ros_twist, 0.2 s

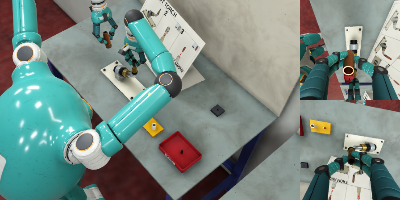R 446 76 1013, 0 0 -100, -29 96 0, 8, tips 0 -12 145, 12 12 146, -12 14 147. L 414 243 1027, 0 -26 -97, 100 0 0, 13, tips 0 16 145, 12 -12 146, -12 -16 146. Base. Camera -131 -826 2233, 35 47 -81, 82 -57 2

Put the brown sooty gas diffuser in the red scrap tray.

right_twist: {linear: {x: -0.005, y: -0.001, z: 0.025}, angular: {x: 0.00, y: 0.00, z: 0.00}}
right_gripper: {position: 0.000}
right_thumb: {thumb_x: 0.000, thumb_y: -0.014, thumb_z: 0.004}
right_index: {index_x: 0.000, index_y: 0.010, index_z: 0.005}
right_middle: {middle_x: 0.000, middle_y: 0.005, middle_z: 0.005}
left_twist: {linear: {x: 0.000, y: 0.000, z: 0.000}, angular: {x: 0.00, y: 0.00, z: 0.00}}
left_gripper: {position: 0.000}
left_thumb: {thumb_x: 0.000, thumb_y: 0.000, thumb_z: 0.000}
left_index: {index_x: 0.000, index_y: 0.000, index_z: 0.000}
left_middle: {middle_x: 0.000, middle_y: 0.000, middle_z: 0.000}
cmd_vel: {linear: {x: 0.000, y: 0.000}, angular: {z: 0.00}}
